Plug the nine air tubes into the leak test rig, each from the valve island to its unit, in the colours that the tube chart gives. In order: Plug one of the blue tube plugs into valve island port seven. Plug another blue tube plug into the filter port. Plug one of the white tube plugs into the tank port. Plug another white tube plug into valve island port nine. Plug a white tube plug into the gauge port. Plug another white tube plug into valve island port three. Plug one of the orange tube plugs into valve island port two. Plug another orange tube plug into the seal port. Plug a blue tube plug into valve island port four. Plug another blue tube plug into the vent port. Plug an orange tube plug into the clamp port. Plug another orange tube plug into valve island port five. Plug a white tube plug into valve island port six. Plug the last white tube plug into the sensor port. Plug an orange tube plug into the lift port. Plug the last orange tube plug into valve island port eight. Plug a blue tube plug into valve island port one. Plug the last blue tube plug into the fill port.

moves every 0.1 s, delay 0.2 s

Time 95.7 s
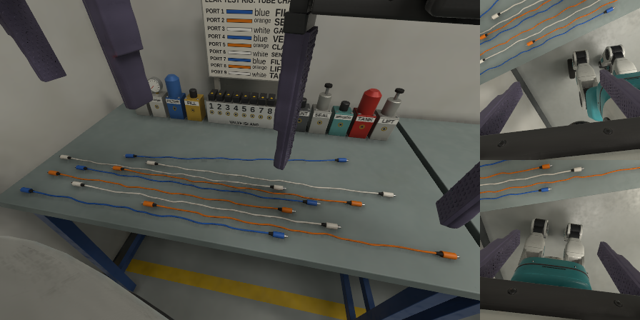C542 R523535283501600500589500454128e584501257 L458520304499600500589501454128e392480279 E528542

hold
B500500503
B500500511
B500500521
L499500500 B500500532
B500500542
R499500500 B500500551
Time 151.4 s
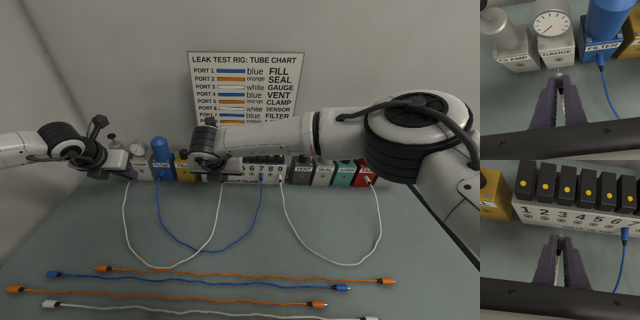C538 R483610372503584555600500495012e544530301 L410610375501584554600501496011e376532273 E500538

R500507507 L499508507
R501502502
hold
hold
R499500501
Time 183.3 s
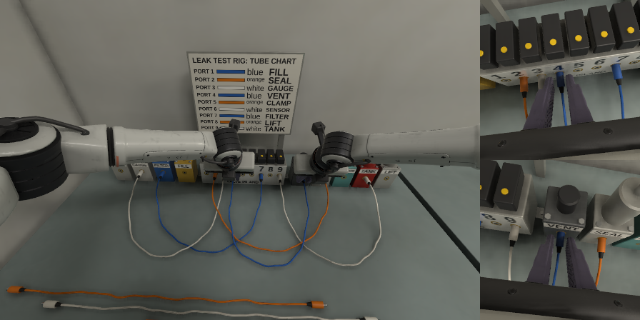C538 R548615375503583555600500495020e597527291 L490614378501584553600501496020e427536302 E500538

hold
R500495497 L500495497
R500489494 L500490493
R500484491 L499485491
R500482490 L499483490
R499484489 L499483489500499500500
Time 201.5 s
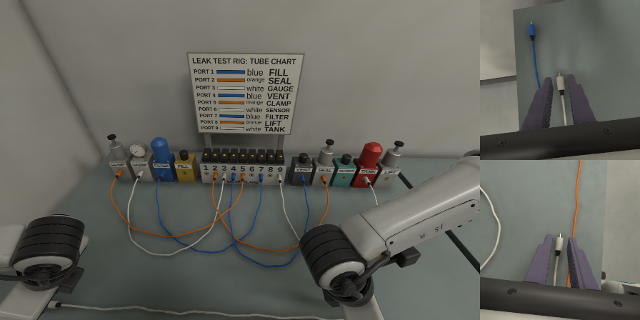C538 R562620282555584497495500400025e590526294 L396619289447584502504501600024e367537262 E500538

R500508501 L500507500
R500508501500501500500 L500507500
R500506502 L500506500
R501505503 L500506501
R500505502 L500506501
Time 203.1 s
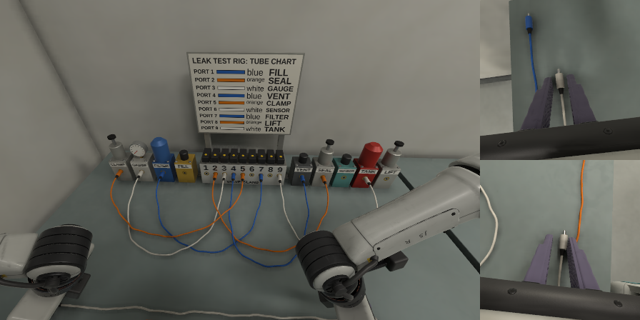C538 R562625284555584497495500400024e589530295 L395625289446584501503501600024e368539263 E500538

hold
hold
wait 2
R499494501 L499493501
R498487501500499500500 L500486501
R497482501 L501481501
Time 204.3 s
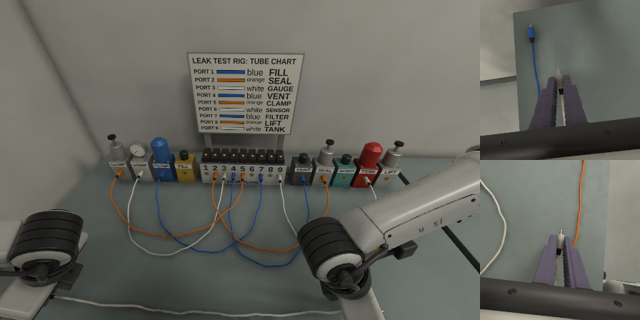C538 R561615285554584499498500400011e590522293 L396615291447585503506501600011e367536261 E500538

R505483522500488500500 L516485521500511501500
R506482529500487500500 L519485526500512500500
R508483536500487500500 L523485531500512500500e516488522
R509485543500486500500 L527486535500513500500
R509487547500486500500 L530487538500513500500
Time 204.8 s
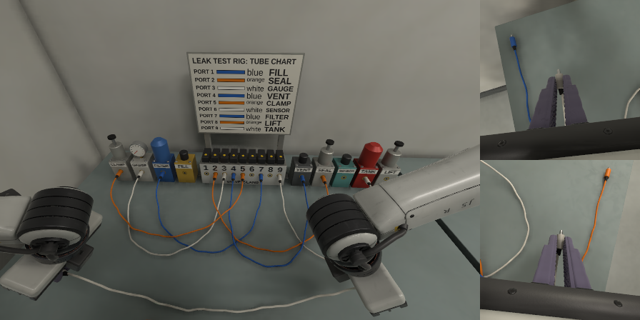C538 R563606296554584510519500402011e595515289 L404606302448584513525501597011e373531270 E500538

R509488548501485499500 L532489539500513499500
R510489548501485499500e509494491 L534489539501513499500
R511490547501485500500 L537488539501513500500
R510491544501485500500 L538489539501513500500
R509493540500485500500 L539492539501513500500e530492520
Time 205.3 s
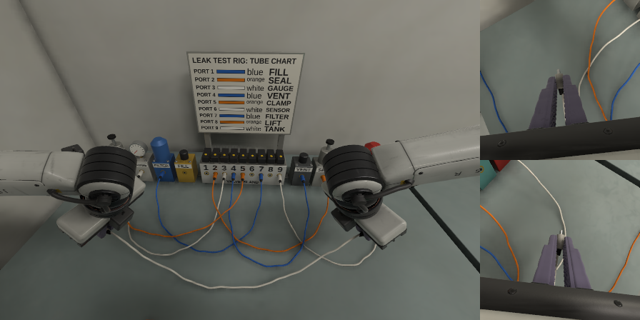C538 R569599322550583524544499410011e601512283 L422599323452584525547501588011e387526284 E500538

R507495534500485500500 L539496537500513499500
R507498527501485500500e510500493 L539498534500514499500
R507502522501486500500 L538499529501515500500
R507504519501486500500 L536500524501515500500
R509505518500485500500 L538502521501515499500
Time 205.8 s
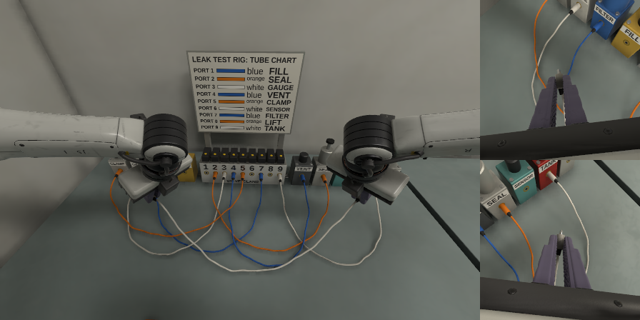C538 R573597341541583537567499426011e606513280 L443596343460585535567502574011e404524294 E500538

R509503517500485500500e517511487 L542503519501516499500
R509503516500486501500 L547505518500516500500
R509504514500486501500e516513486 L550506517500516500500
R510506514501485500500 L551508514501516499500
R510507513501486500500 L550509512501516499500
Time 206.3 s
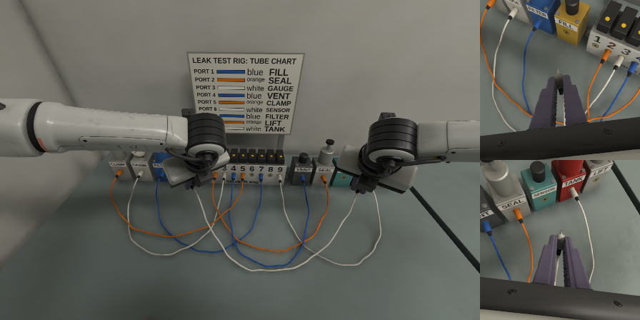C538 R578598350529584546585500447011e614518273 L466597354471585545586502551011e419526300 E500538

R508507513500486500500 L548510511500516500500
R506509513500486500500 L545510510500516500500
R504510514500486500500 L541511511501516499500
R503511513500486500500e506513496 L535510513501515499500
R503511513500488500500 L527510513500514499500
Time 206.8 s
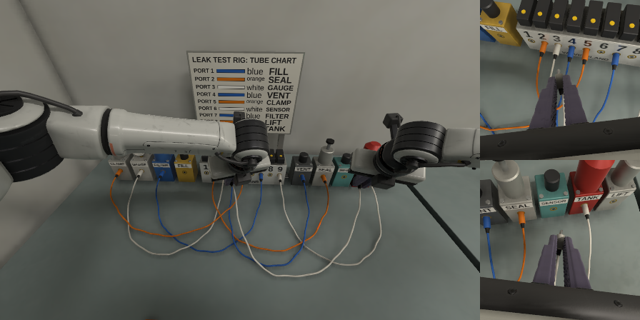C538 R582602358516584552596500471011e619522269 L493602361486584552597502524011e434530302 E500538

R503511513501489500500 L520510513500513500500
R501510513501490500500 L512510513500511500500
R500509512500492500500 L508510514500510499500
R500510511500495500500 L504511514
R500512510 L501513514501502500500
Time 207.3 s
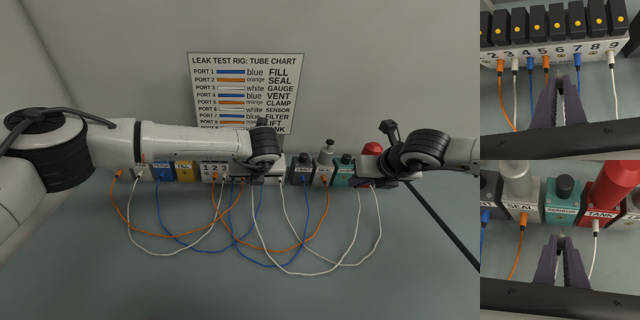C538 R583609365504583555600500493011e619527269 L505608368499585553600501500011e438535302 E500538

R501512510 L501513512
R500510509 L500510510
R499506506 L500506505
hold
hold
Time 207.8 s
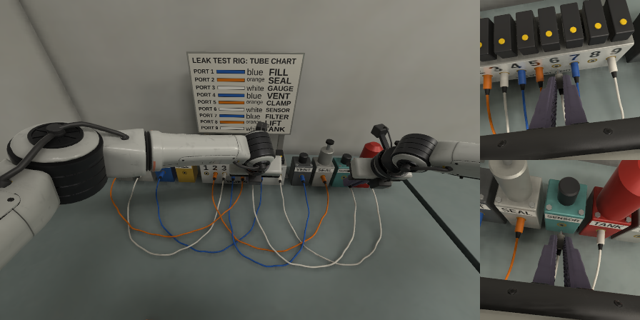C538 R583615370503584555600500496011e617529273 L506614374501584554600501496011e441539302 E500538

hold
R501500501 L498500502
R501500502 L498500504
hold
R500500501
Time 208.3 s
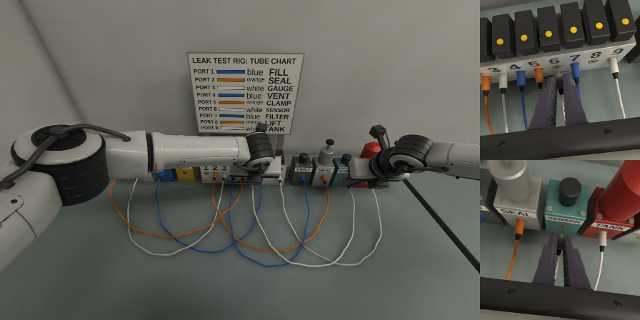C538 R583615371503583555600500495011e617529274 L506615375501584554600501496011e441539302 E500538

hold
hold
L499500501
L498500502
R500500501 L498500503
R501501502 L499500505
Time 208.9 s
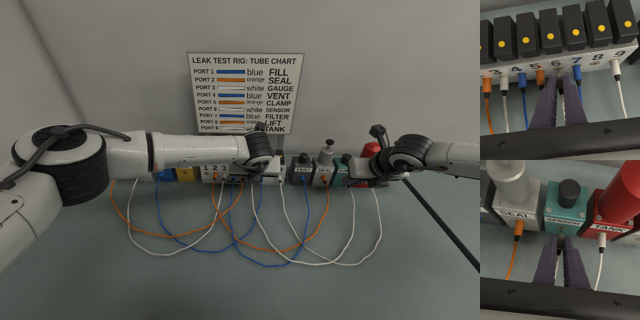C538 R583615371503583555600500495011e616529274 L505615376501584554600501496011e441539302 E500538

R501501504 L499501506
R500501505 L499501507
R500501505 L498500508500500500500
R501501505 L498500509
R501501506 L498499509
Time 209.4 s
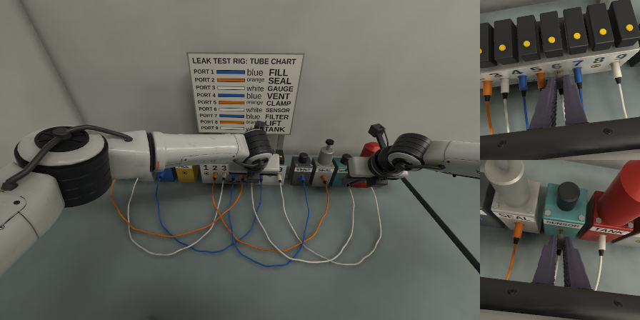C538 R583615373503583555600500495011e616530275 L505615377502585553600501496011e442540302 E500538

R501501507 L498499510
R501501508
R501500508
R502500508
hold
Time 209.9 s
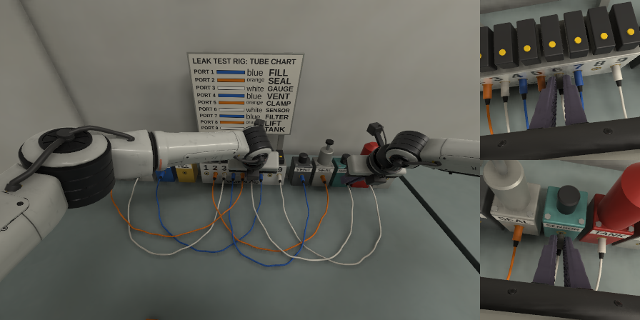C538 R583615374503584554600500496011e614530277 L505615379502585552600501495011e443540303 E500538

hold
hold
R501500503 L498499505
R500500501 L498500503
R500500499 L497500501
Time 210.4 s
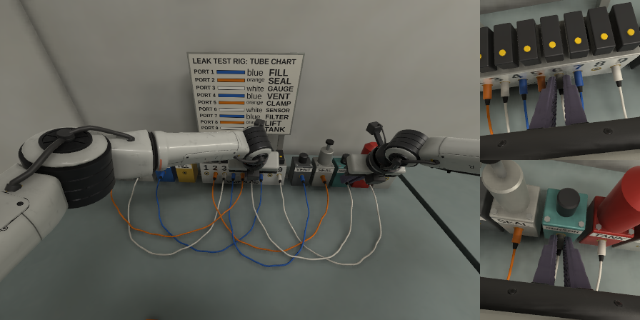C538 R583615375503584554600500496011e614530277 L505614378502585552600501495011e442540302 E500538

R500499498 L497500499
R500499497
hold
hold
R500500497499500500514 L497500499500499501515
R500500497499500500508 L497500499500499501508
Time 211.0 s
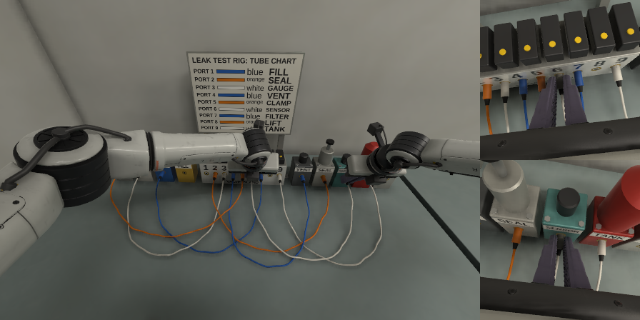C538 R583615374503583555600500496011e615530275 L505614378502584554600500495011e441540302 E500538

hold
hold
hold
hold
hold
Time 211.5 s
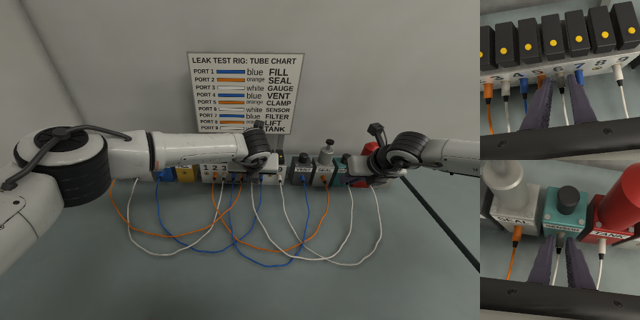C538 R583615374503584555600500496019e615530275 L505614378502584554600501496022e441540302 E500538

hold
hold
hold
R500493497 L500493497
R500485493 L500485493
R500480489 L499480489
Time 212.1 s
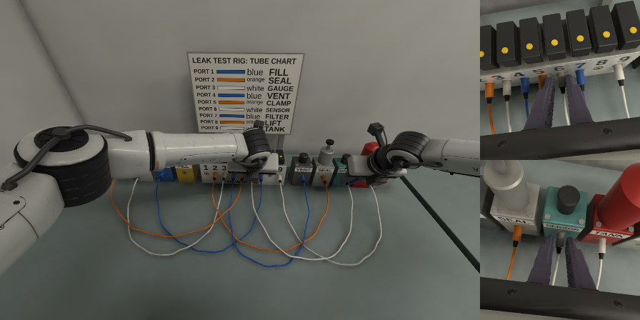C538 R583614373503584555600500496019e616529275 L505614377501584554600501496019e441539302 E500538

R500480486500501500500 L498481486
R500485484500504500500 L498485484500496500500
R501490481500507500505 L497490480500492500505
R504494477500511500500 L494492477500489500500
R507495474500514500500 L489493474499486500500
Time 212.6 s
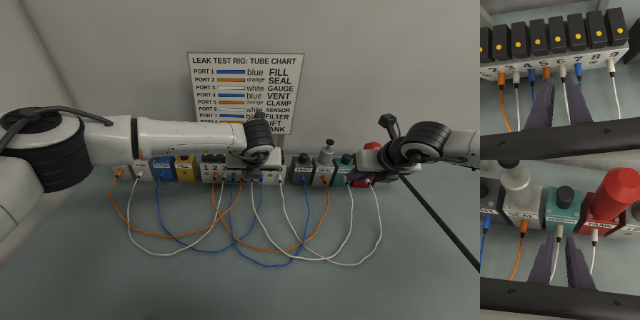C538 R584605365506583555599500490019e620526268 L504605369498584554600501502019e437532302 E500538

R510494471500516500500e507496488 L485494471499484500500
R512494468499517500500 L481496468500483500500
R515496465499517500500 L479497467500483500500
R518497463500517500500 L477497466499483501500
R519496463500518500500 L476497465499482501500
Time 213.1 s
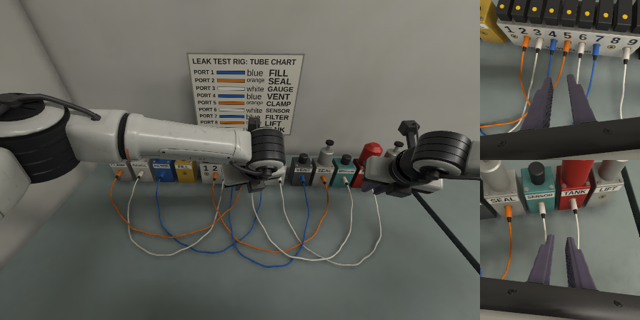C538 R590603348521583551592500461023e625526261 L495602353484584552595500530024e435529302 E500538

R518496463499518500500 L474498465499482500500
R517498462499517500500 L474499466499482500500
R517500462499517500500 L475500465499482501500
R516501464499518500500 L477500465499483501500e498492498
R515501467499518499500e503501490 L478500465499483500500e500481497
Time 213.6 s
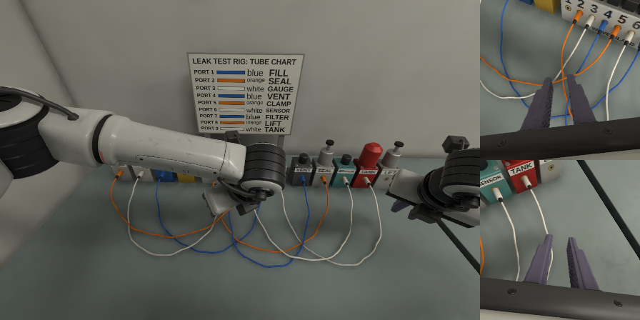C538 R599601328536584541575501434024e630530250 L481601334468584543580500560024e431527302 E500538

R515503469499518499500 L476501462499482500500e501479496
R516505471500517500500 L475503458499482500500e501479496
R519508470499517500500 L474504456499482501500
R520509470499518500500 L474504454499482501500e497488496
R518511472499518500500 L475506454499482500500e499486495
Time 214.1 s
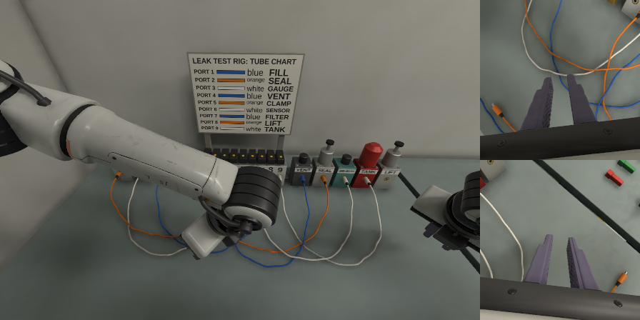C538 R608603310548584527549500413024e632532243 L468602312456584531557500582024e429518300 E500538

R517513473500517500500 L476506456499482500500
R515515472500517500500 L478507460499482500500
R512517470499517499500 L480509465499482500500
R509515471499517499500 L485509472499483500500
R506513472500515500500 L489510478499484500500
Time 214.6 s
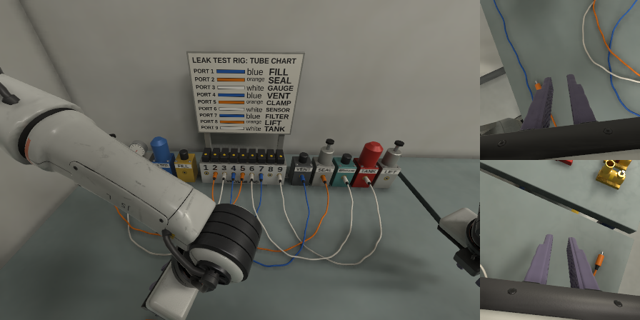C538 R617610294554584510518500402024e633536237 L455604289449584515527500596024e427515299 E500538

R503511474500513500500 L493511485499486501500
R500509476500511500500 L495511491499488500500
R499508477500507500500 L498514496500493500500
R499508478 L499518498
R499508481 L500520500500500500500
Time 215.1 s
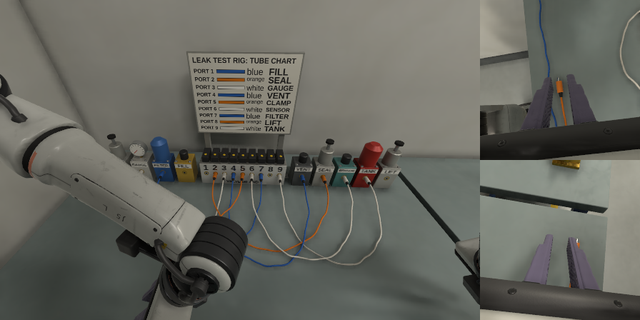C538 R619616280555583498496500400024e634538232 L452611282446584502504501600024e425521300 E500538

R499507485 L501519500
R499504492 L501512500
R500501498 L500504500
hold
hold
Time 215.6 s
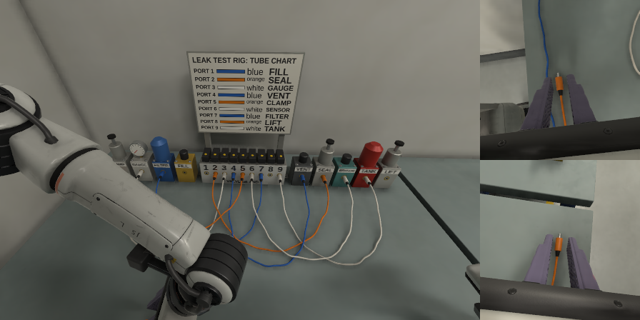C538 R618618274555583498495500400024e634540227 L452618281446584502504501600024e427526301 E500538

R500503500 L500503501
R501507500 L500507501
R501510500 L500509500
R501511500 L500510500
R500510500 L500510500e504504501
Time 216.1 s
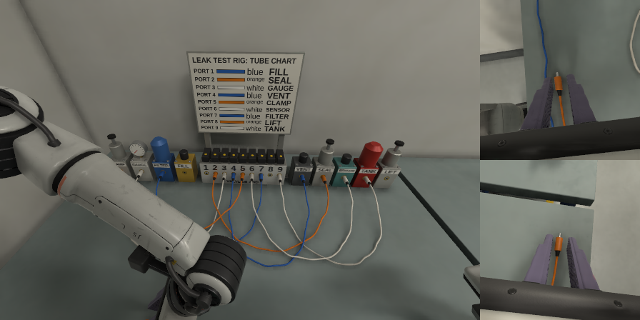C538 R618621274555583498495500400024e634540228 L451621282446584501504501600024e427527301 E500538

R499507500 L501509499
R500504501 L501505499
hold
R500500500
hold
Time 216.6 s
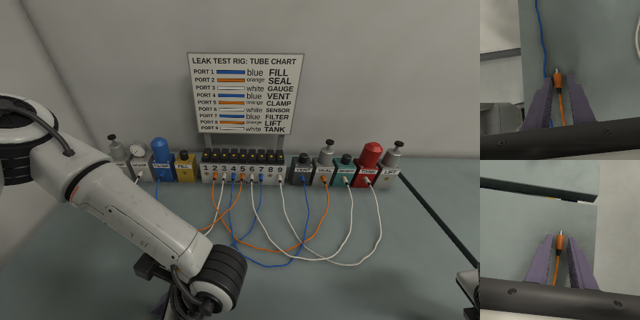C538 R618625274555583498495500400024e634539230 L452625281446584502504501600024e429529302 E500538

hold
R499501500 L499500501
R499502500500500500476 L499501501500500500476
R499502499 L499501500
hold
hold
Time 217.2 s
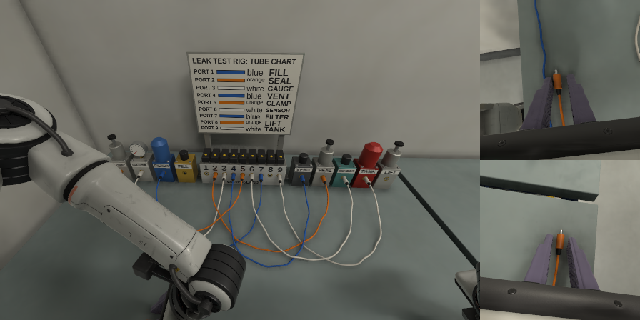C538 R618625274555583498495500400020e634539231 L451625282446584502504501600024e428529302 E500538

R500500500
hold
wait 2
R499495504 L501494502
R498490508 L501487505
R498485511 L501483508500501500500
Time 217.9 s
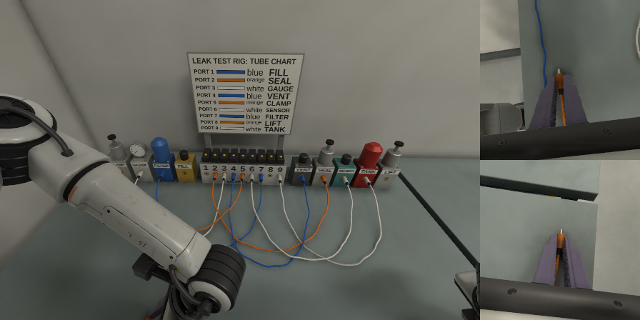C538 R618625274555583497495500400011e634539231 L451625282446584502504501600012e428529302 E500538

R498482513500498500500 L501481511500502500500
R499481517499496500500 L502482516500504500500
R500482522499493500500 L504483522500507500500
R503482529499490499500 L508483527500510501500
R504481535500488499500 L514482531501512500500
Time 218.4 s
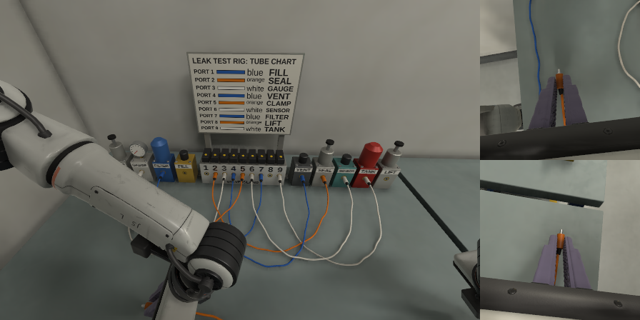C538 R617617280555584499498500400011e634538234 L452616287447585503507501600012e425523301 E500538

R503480542499486500500 L519480537501513500500
R501480547499484500500 L522478543501514500500
R502481551499484499500 L524480546501515500500
R502482551499484499500 L525483546501516500500
R502483550500483499500 L525485545501515500500
